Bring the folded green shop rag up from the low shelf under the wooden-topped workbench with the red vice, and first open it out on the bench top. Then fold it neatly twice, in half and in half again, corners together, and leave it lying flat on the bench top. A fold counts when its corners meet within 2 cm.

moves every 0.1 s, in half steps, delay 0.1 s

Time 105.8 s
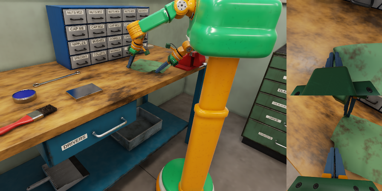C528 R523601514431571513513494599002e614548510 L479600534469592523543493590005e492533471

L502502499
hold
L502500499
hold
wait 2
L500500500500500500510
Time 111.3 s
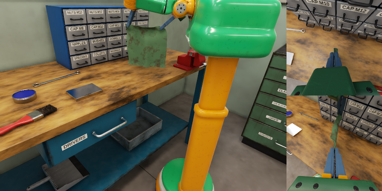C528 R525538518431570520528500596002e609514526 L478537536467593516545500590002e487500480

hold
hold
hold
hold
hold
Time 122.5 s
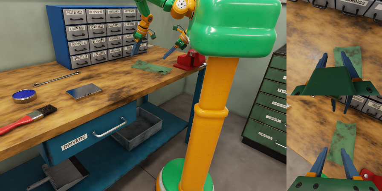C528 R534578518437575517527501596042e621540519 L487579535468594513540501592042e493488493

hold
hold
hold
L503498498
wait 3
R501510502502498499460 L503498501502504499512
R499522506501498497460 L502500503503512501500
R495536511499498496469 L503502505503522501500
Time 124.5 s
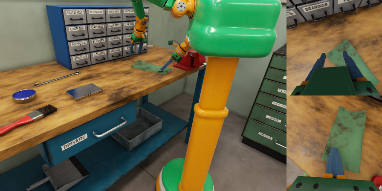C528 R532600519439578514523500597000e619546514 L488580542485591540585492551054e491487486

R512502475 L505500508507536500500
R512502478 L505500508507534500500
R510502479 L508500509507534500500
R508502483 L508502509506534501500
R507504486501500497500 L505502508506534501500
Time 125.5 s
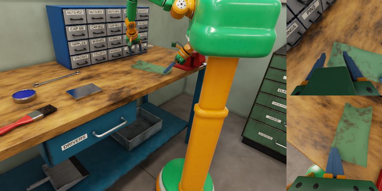C528 R536600511440579514523500597000e622549511 L491581548515584552599491486054e493488492

R504454507 L508500504506532501500
R504440521501502504500 L507500503506522501500
R506434532503504508500 L503500501503514501500
R508438538504504509500e514472529
R509444539503504508500 L503498498501502502500
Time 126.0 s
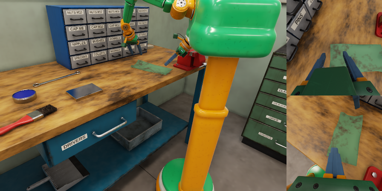C528 R537587516438577516524500597000e624545516 L492582550528582550592492462054e493491495

R508458531502502506500
R507472517
R504486507
hold
hold
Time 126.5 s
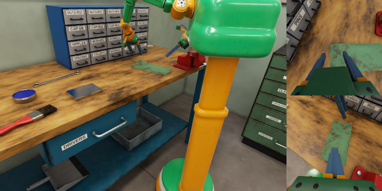C528 R538578523435574517526500597000e627540521 L492581550528582550592493461054e493491495

hold
L504502495500504500500
L507508493503510501500
L508514487504516502500
L508520483503522505500
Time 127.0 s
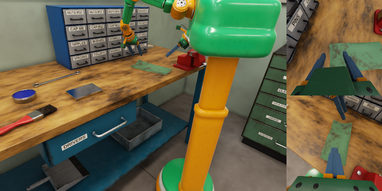C528 R538578523435574518526500597000e627540521 L493583549530581550590494456054e492492495

L510522482504524507500
L510522482504524507500
L507516486503520505500
L507510488501512502500
L504504492501506502500
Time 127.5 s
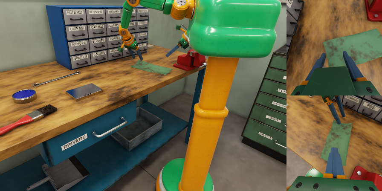C528 R538578523435574518526500597000e627540521 L494588546536581546579499439054e490498494

hold
hold
hold
L503496498
L507492496502504499500
L510486493505508497500e495502484
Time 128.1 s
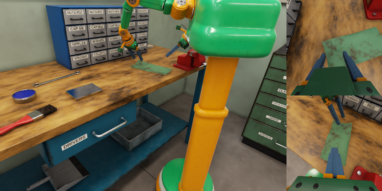C528 R538578523435574518526500597000e627540521 L495589545536581545578500437054e490498493

L514480488506512494500e493502478
L522476483507518493500e493502478
L528474477506522491500e492504474
L535474472508526490500e490510471
L543478467507532488500e491516468
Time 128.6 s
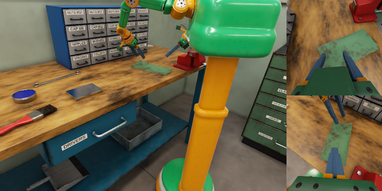C528 R538578523435574518526500597000e627540521 L499583541548576543567499426054e489498488

L550482460507536488500e490526466
L554486455507540488500e492530469
L557490453505544489500e493538476
L557496453503548491500e496540486
Re497500499 L554502455502552496500e498542494
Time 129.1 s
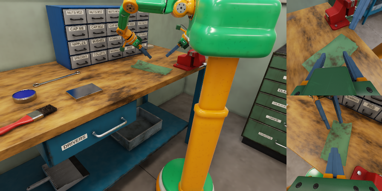C528 R538578523435574518526500597000e627540521 L512579531568569526536500407054e487504480

L545506459503552501500
L535508465502550503500
L525510469500550507500e504538517
L515510478502546513500e505530523
L504510488503542515500e507522524
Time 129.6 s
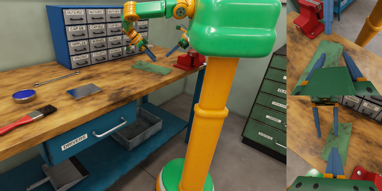C528 R538578523435574518526500597000e627540521 L521582522570571494490501400054e487514480

L497508495504536517500e507518524
L493504500504530517500e505512523
L492504503503522515500
L492502503502516511500
L496500501502508506500
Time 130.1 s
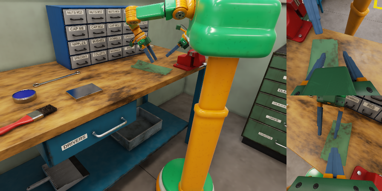C528 R538578523435574518526500597000e627540521 L520584522555581478463500407054e488518486

hold
hold
R502508503500502500500 L507504496500500500484
R500518512499502498500 L513510494
R499530520498504497500 L521516488
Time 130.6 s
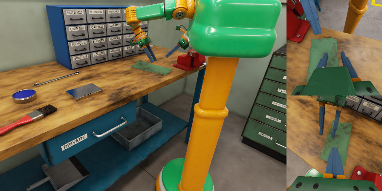C528 R538579524436575518527500596000e627540521 L520585521553582477460500408038e489519487

R499540527498506494500 L526522485
R498548530498508494500 L530526483
R499548527498508494500 L530528483
R500546522499506496500 L524528486499502503500
R500540514499504498500 L519526490
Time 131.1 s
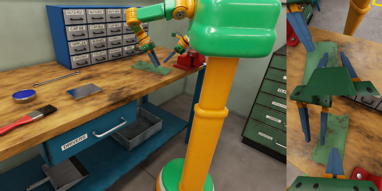C528 R537591531441578520532500595000e624542519 L527592518552582477460499408038e489520487

R501536509 L516526492500500500500
R499530503 L512524492
R500520500 L508516495
R501514497 L505510497
hold
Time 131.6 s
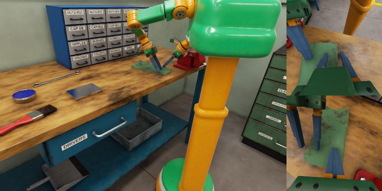C528 R536599533442579520533501594000e622544517 L530598517552582476460499408038e490523488

hold
hold
R504502499 L503502498
R503506498 L503506498
R502506499 L501508497
R501504497 L501508497
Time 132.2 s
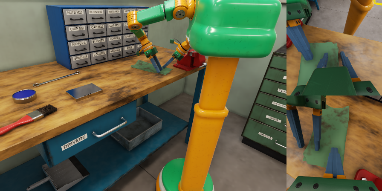C528 R537600533442579520533500594000e622545516 L530599517552582476460499408038e490524488

R502504496 L502506499
R503504498
R503504501 L502504499500500500494
L503502501
L504502502498500501494
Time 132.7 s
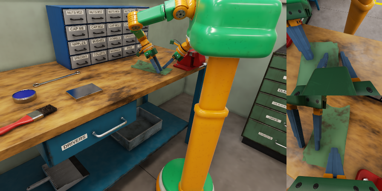C528 R537601533441578520533501594000e622545516 L530599517553582477460499408033e490525488

L505502504
L505502504501500502493
L503502505501500502500
R502502499 L503502505500500500494
L503502505
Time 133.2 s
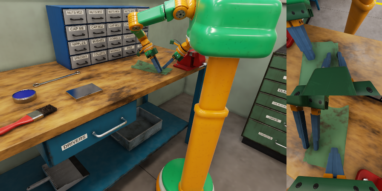C528 R537601533441578520533501594000e622545516 L530599518552582476460499408020e491525489

L503502505501500502495
L504502507
L504502507
hold
L503502501
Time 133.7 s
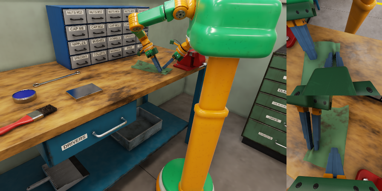C528 R537601533441578520533500594000e621545516 L531599520552582476460499408009e491526490

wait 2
L502500499
L502500499500500500495
L504500502
L506500506
hold
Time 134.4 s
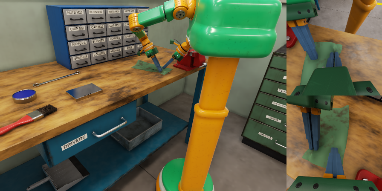C528 R537601533441578520533500594000e622545516 L531599520552582476460499408002e492526490

hold
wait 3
L502496499
L502494499
L501488497
L499482496
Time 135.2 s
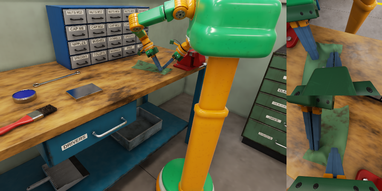C528 R537601533441578520533500594000e622545516 L531599521552582476460499408002e492526491

L498480494
L500480493
L498482489
L497484488
L499488491
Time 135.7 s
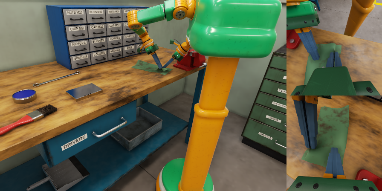C528 R537601533441578520533500594000e622545516 L531594519552582477460499408002e490523488

L500492493
hold
hold
hold
hold
L501508494
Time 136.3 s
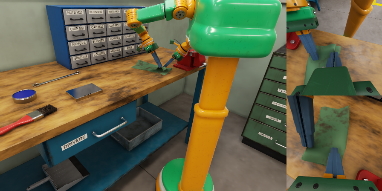C528 R536601533441578520533501594000e622545516 L530592518552582477460499408002e489521487

L499516491
L498520489
L499522491
L499520491
L499514491500500500512
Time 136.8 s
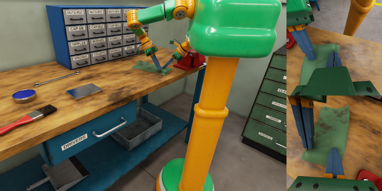C528 R536601533441578520533501594000e622545516 L530597517552582476460499408002e490523487

L498506489
L496502486501500502514
L495500484
L496498486
R503496501 L498492489
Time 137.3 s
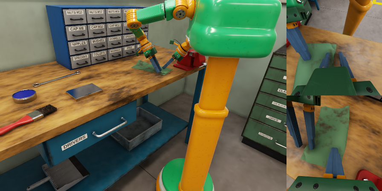C528 R536601533441578520533501594000e622545516 L528598514552582477460499408028e489522486

R503488501 L500484493
R503474498 L496472498
R504458495 L489462502
R505448485 L479456509
R505444475 L470456517
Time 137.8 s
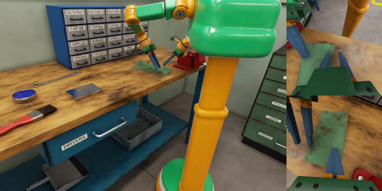C528 R537594533442579520533500594000e623543517 L526591514552582477460499408028e488518484

R505448471 L463464524
R505458471 L466478525
R504476481 L479488516
L495496503498500501500
R502500496
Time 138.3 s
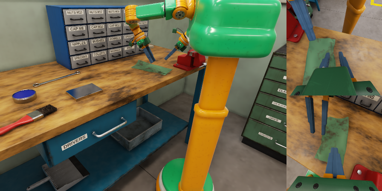C528 R538584527442579520533500594000e623541519 L518584519552582476460499408028e488517485

L503500498
hold
hold
R501506502 L508506497501500502508
R500516507 L517514496502500506500
R500528514502500499500 L527524494503500512500
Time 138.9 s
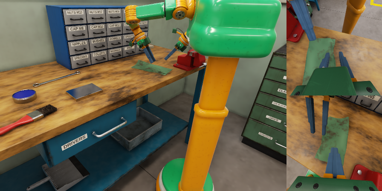C528 R538584527442579520533500594000e623541519 L519585519551582476460499408036e488517485

R500538522 L536534493505500516500
R499542520 L538536492506500513500
R500542514 L532534494504500509500
R500536507 L522530493502500506500
R501530504 L514526493
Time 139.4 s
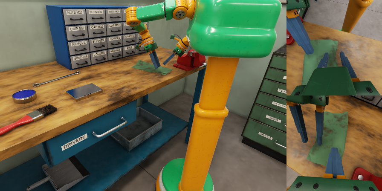C528 R537595532442579520533500594000e622543517 L527593518542588479460497408036e489520486

R500522500 L510520493
R502514499 L507512496
hold
L503502498
hold
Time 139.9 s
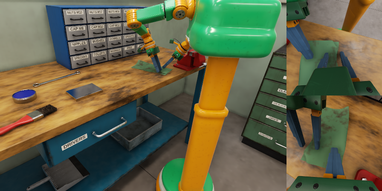C528 R536600533442579521533500594000e621545516 L529598517541589479460497408036e489522487

hold
R501500497
R501504497 L501504497
R502508499 L501508497
R503508498 L503508498
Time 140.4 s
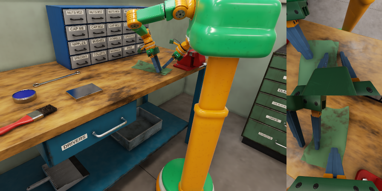C528 R536601533442579521533500594000e621545516 L529599517541589479460497408036e489522487

R503506498 L503506498
R503506498
L502504499501500502495
R502504499 L503502501
L502502503498500501494
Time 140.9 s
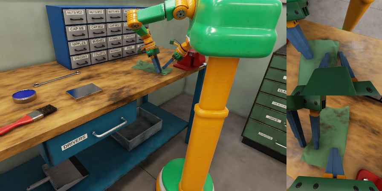C528 R536601533441578521533500594000e621545515 L529599517541589480460498408031e489523487

L503502505
L503502505500500500493
R502502499 L505502504
L504502502500500500495
L505502504
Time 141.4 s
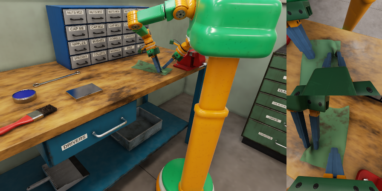C528 R536601533442579521533500594000e621545515 L529600518541589479460497408013e490524488

L505502504500500500495
L504502507
L504502507
hold
hold
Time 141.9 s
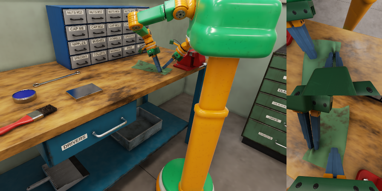C528 R536601533442579521533500594000e621545515 L530599520541589479460497408007e491525489

L503502501
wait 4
L502500499501500502495
L504500502
L503500505
hold
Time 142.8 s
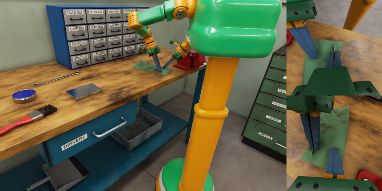C528 R536601533442579521533500594000e621545515 L530599521541589479460497408002e491525489

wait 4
L502502499
hold
L501502497
hold
hold
L502498499503500498500
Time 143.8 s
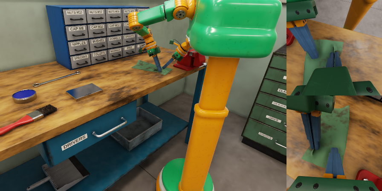C528 R536601533442579521533500594000e621545515 L530599521541589480460497408002e491525489

L502492499508500497500
L503486498514500493500
L504482495522500490500
R503504498 L502482496527500487500
L503484498528500484500
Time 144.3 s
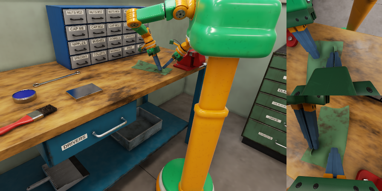C528 R536601533442579520533500594000e621545515 L530597521544589489460509409002e488520485

L504486499530500483500
L504488499531500485500
L503486498532500486500
L503486498533500485500
L503486498531500485500
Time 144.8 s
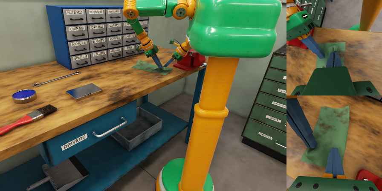C528 R536601533442579521533500594000e621545515 L531593520556582514463539416002e486509477

L502488499527500487500
L502490499522500490500
L503492501516502495500
L503494501508502497500
L503498498
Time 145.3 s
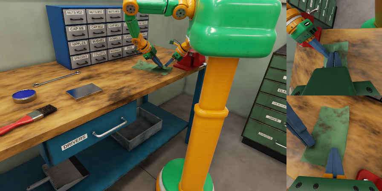C528 R536601533442579520533500594000e621545515 L530590521563571531468560427002e486506474

hold
hold
L503500501502500499500
L505502504502500499510
L507504507502502499507
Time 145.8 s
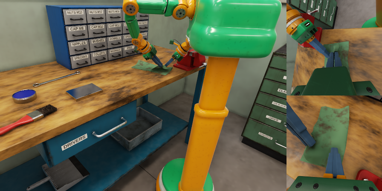C528 R536601533442579520533500594000e621545515 L531591521563570532469561427002e486506474

L507506510
L507508510500500500500
L505510508500498500497
L504508507
L503506505500500500506
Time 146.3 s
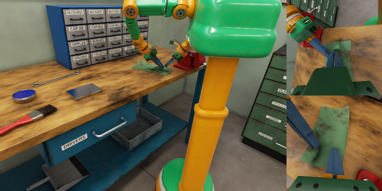C528 R536601533442579521533500594000e621545515 L532592523564570532469562428002e486509476

hold
hold
hold
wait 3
L502500499501500502495
hold
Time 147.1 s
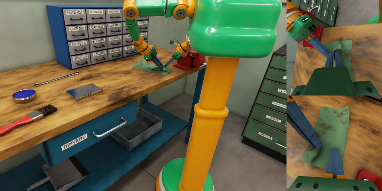C528 R536601533442579521533500594000e621545515 L532593524564570532469562428006e486510477

hold
hold
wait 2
R506496498 L502498499
R509488496 L501496497
R516476492499500498500 L499492496
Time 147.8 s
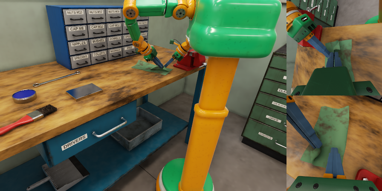C528 R537600533442579521533500594000e622545515 L532593524564570533469562428002e486510476

R522468486 L500490493497500499500
R527468475 L502488492
R530470466499498498500 L500488493500500500500
R535476458498498497500 L501488494
R534482454499496496500 L501488494
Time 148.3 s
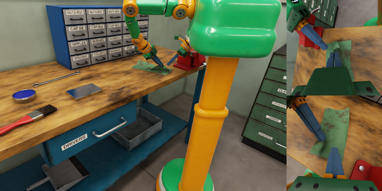C528 R543593527443580520532500595000e628545517 L531590523564570532469561427002e486507475

R528488448501494497500 L501488494
R519492445499494498500 L501486494
R502498441499492503500 L501482497
R488506441501490504500 L501480497
R478510445502488506500 L501482497
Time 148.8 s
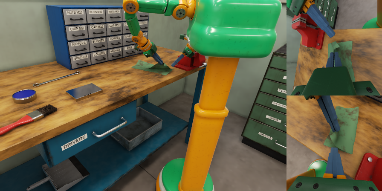C528 R547590513442580517527500596000e632547515 L531586522564570532469561427002e486504474

R474512450502488506500 L503482498
R471518467500490507500 L503486501
R468522480500492507500 L503492501
R467524493500494507500
R469524501502496506500e479498497
